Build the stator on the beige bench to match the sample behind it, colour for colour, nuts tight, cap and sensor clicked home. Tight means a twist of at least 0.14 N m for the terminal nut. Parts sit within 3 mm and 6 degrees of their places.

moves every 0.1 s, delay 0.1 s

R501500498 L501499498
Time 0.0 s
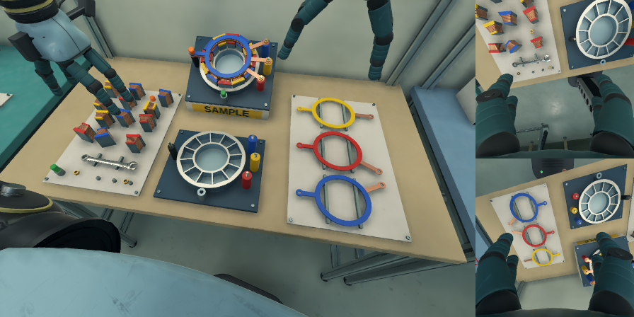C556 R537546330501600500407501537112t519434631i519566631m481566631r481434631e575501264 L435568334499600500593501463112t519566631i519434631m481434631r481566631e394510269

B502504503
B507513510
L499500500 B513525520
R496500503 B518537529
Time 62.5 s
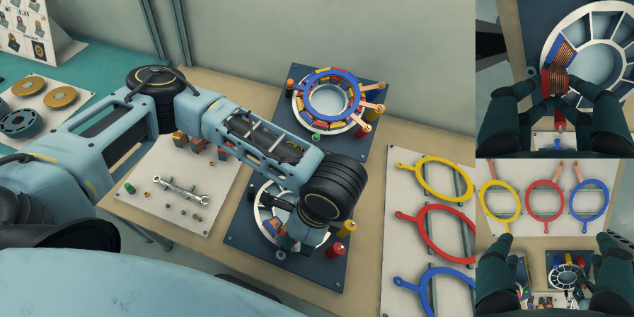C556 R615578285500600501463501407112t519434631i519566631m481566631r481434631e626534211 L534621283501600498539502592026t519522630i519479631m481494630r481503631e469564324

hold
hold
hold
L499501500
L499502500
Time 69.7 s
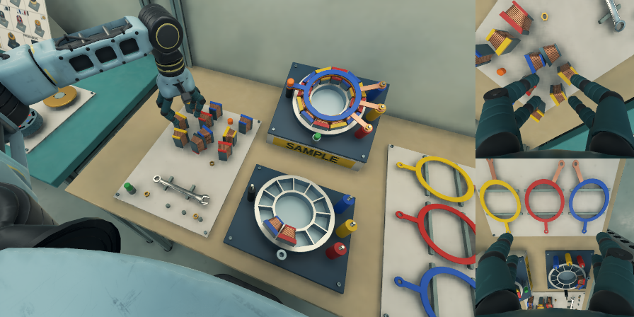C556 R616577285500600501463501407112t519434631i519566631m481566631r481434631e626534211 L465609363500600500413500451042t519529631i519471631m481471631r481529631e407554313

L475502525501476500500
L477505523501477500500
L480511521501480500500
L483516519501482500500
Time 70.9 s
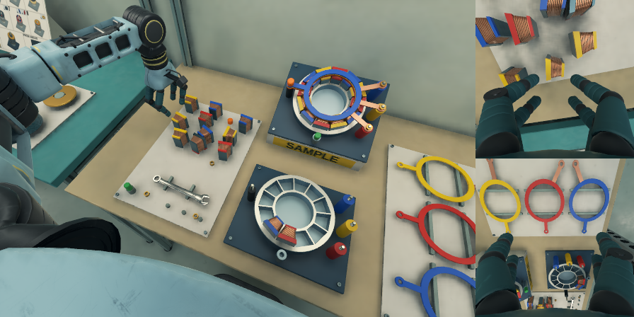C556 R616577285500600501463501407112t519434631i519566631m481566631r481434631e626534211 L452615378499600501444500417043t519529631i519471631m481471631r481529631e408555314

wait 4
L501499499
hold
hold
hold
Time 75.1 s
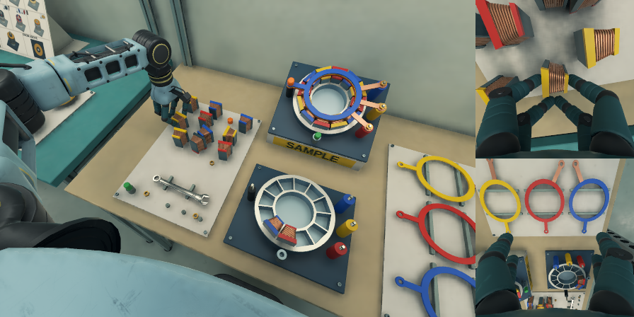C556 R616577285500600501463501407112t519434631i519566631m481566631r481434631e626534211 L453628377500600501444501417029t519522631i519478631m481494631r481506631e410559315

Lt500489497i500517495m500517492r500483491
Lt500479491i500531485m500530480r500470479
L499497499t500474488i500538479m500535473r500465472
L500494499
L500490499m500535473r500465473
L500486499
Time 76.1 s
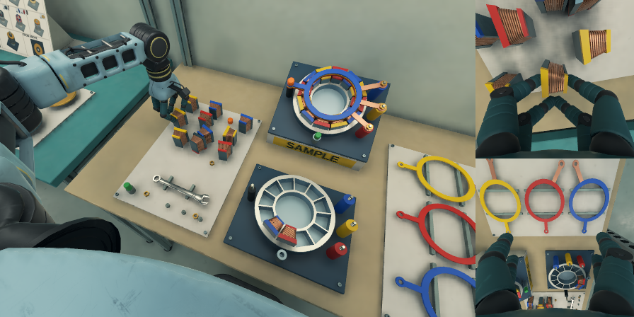C556 R616577285500600501463501407112t519434631i519566631m481566631r481434631e626534210 L453622378500600501443501418026t519521630i519478631m481495630r481505630e409557314

L500491498
hold
hold
hold
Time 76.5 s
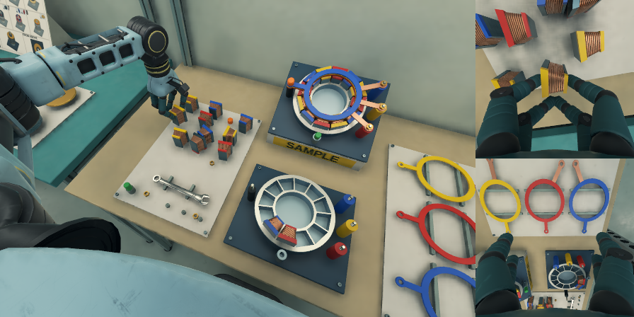C556 R616577285500600501463501407112t519434631i519566631m481566631r481434631e626534210 L453620377500600501444501417026t519521630i519478631m481495630r481505630e409557314

L500498499
hold
L500497499
L499493499
L499487499
L499479498
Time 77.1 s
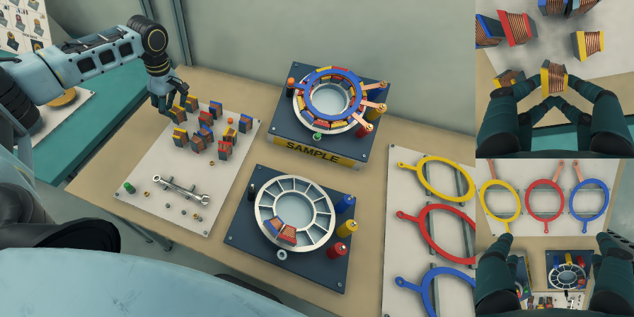C556 R616577285500600501463501407112t519434631i519566631m481566631r481434631e626534210 L453619377500600501444501417026t519521630i519478631m481495630r481505630e409556314

L500472497500501500500
L505468493500505500500
L511467487500510500500
L518471481500516500500
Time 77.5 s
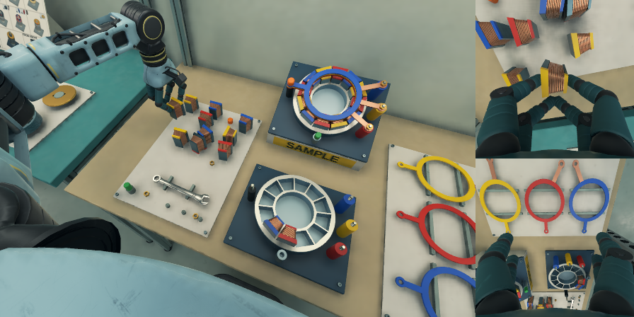C556 R616577285500600501463501407112t519434631i519566631m481566631r481434631e626534210 L454610376500600501440501420026t519521630i519478631m481495630r481505630e408554314

L523476475500520499500e499492500
L527483471499522500500e500494500
L530490467499524500500e501496501
L532495466499525500500e502499502
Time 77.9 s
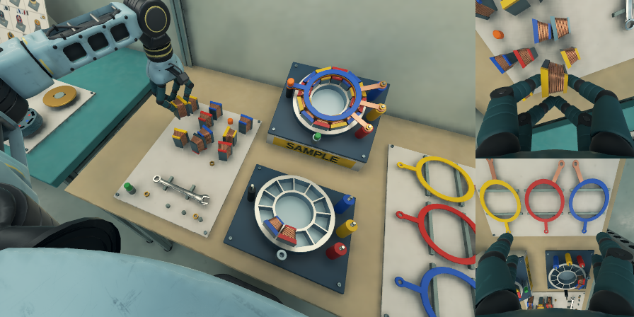C556 R616577285500600501463501407112t519434631i519566631m481566631r481434631e626534210 L462605368500600502424501435026t519521630i519478631m481495630r481505630e407553314

L533497466499525499500e504500503
L534497465500525499500
L534498464499525499500
L534498464500525499500
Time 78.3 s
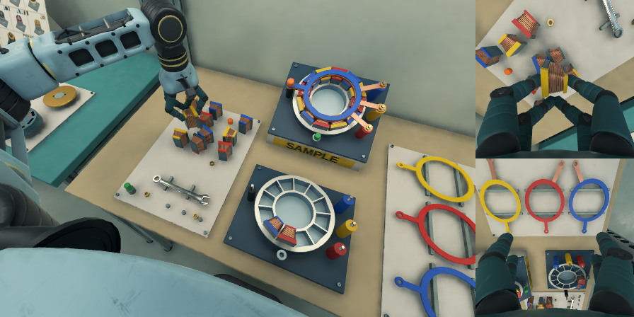C556 R616577285500600501463501407112t519434631i519566631m481566631r481434631e626534210 L471605359500600502411501455026t519521630i519478631m481495630r481505630e408553314

L534498464499525500500t500476490i500538479
L534498464499525500500
L533498465499525500500
L533497465500525499500
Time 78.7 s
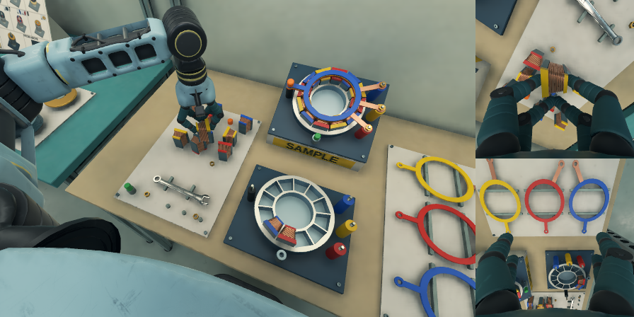C556 R616578285500600501463501407112t519434631i519566631m481566631r481434631e626534210 L483605347501600501401501484026t519521630i519478631m481495630r481505630e412554317

L533497465500525499500
L533498464500525499500e521500512
L533499465499524500500e524500513
L533499465499524500500e525500513
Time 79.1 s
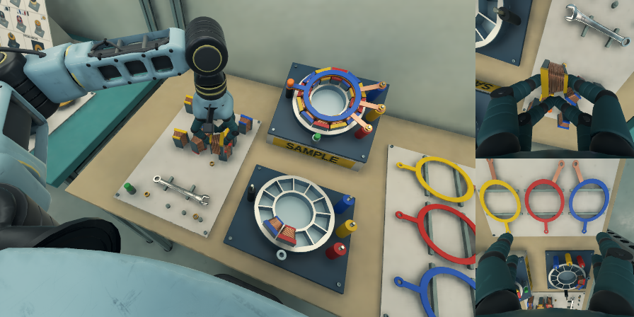C556 R616577285500600501463501407112t519434631i519566631m481566631r481434631e626534211 L492604338501600501400501507026t519521630i519478631m481495630r481505630e416555320

L532499466499525500500
L532498465500525499500
L532498465500525499500
L532498464500525499500
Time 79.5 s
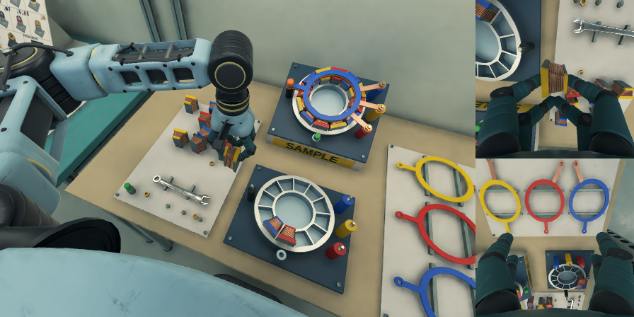C556 R616577285500600501463501407112t519434631i519566631m481566631r481434631e626534211 L502604327501600501406501533026t519521630i519478631m481495630r481505630e424555324

L532498464499525499500
L532499464499525499500
L533499464499525499500
L532499465500525500500
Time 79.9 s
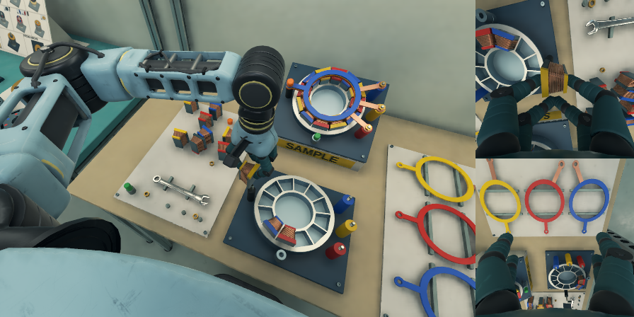C556 R616577285500600501463501407112t519434631i519566631m481566631r481434631e626534211 L513604316502600500418502557026t519521630i519478631m481495630r481505630e435556327

L532499466500525500500e543499504
L531499466500525500500e543498502
L532500466499525499500e542498500
L532500466499524499500
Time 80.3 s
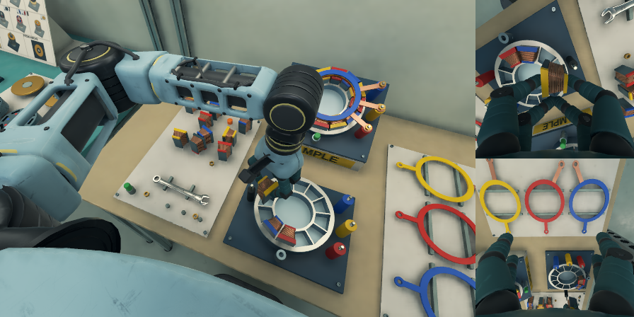C556 R616577285500600501463501407112t519434631i519566631m481566631r481434631e626534211 L524604304501600500439501579026t519521630i519478631m481495630r481505630e451556328

L532499465499525499500
L532498465500525499500
L532498465500525499500
L531499466500524499500
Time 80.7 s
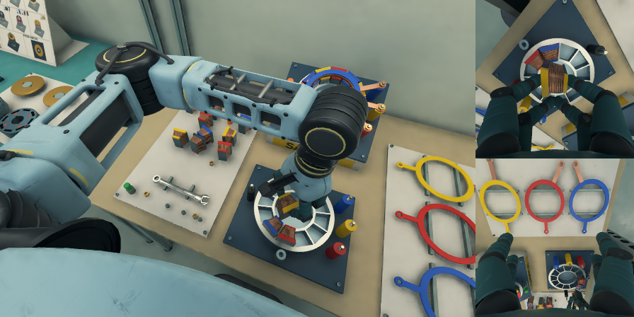C556 R615577285500600501463501407112t519434631i519566631m481566631r481434631e626534211 L534605294502600499463502593026t519521630i519478631m481495630r481505630e465556327

L528501468500522499500
L522506474500518499500
L516512481499513500500t500477490i500538477
L509518488499508500500
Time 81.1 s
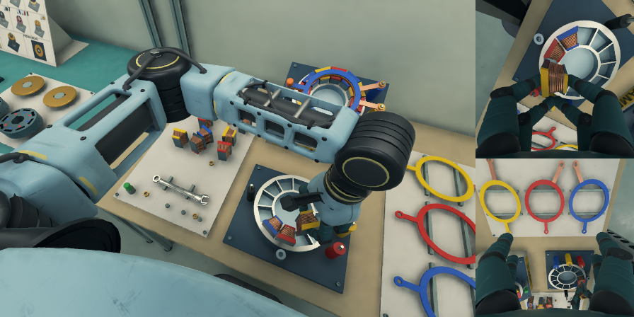C556 R615577285500600501463501407112t519434631i519566631m481566631r481434631e625534211 L542606285501600498483502598026t519521630i519479631m481495630r481505630e475556323

L504523494
L501525498
L499525499
L498521499
